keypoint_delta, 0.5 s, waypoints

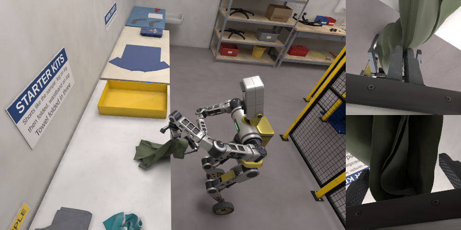R 171 1051 805, -87 -5 -48, 48 0 -88, 109. L 111 968 796, 8 100 3, -30 0 95, 5. Base. Camera 2010, 7 68 73, 99 -11 0

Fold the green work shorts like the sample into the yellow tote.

R501501500510500483492500516 L500499500502501496499501504 B500500500
